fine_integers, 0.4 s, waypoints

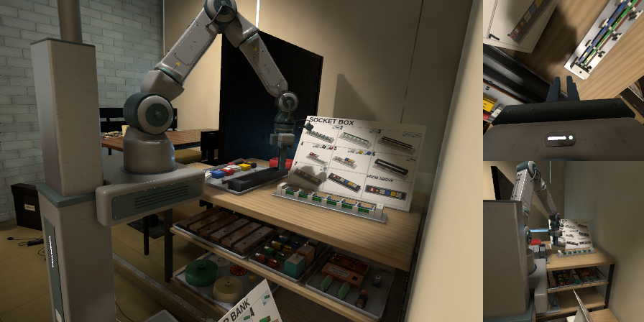R 454 -210 93, 0 -1 -100, -67 -74 1, 12. Base. Camera -367 -729 323, 74 64 -22, 66 -75 5
45396,-20993,9302,29235,-11288,73,1202,0,0,0

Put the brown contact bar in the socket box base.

45448,-9844,9077,31112,-4096,85,1202,0,1,0
